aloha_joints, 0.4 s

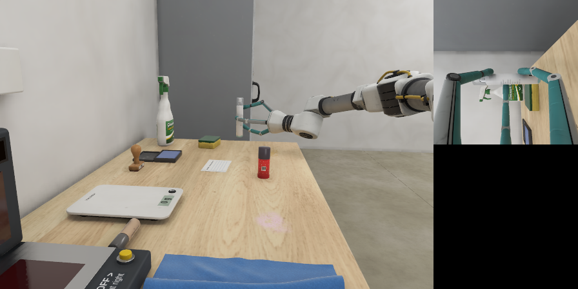R joints 97 116 -111 41 -137 -28 88, 167 -1121 112, 62 -79 0, 39 30 -87, 51, tips 0 -39 200, 35 19 200, -14 8 199. Torso joints 280. Base. Camera 526 181 314, -19 -95 -23, -98 20 1
[1.701, 2.021, -1.945, 0.719, -2.391, -0.485, 1.541, 0.29, 0.000, -0.039, 0.200, 0.035, 0.019, 0.200, -0.014, 0.008, 0.199, 0.280, 0.000, 0.000, 0.000]

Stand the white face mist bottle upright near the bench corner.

[1.829, 1.994, -2.076, 0.647, -2.384, -0.524, 1.517, 0.20, 0.000, -0.040, 0.200, 0.033, 0.020, 0.200, -0.009, 0.005, 0.198, 0.280, 0.000, 0.000, 0.000]
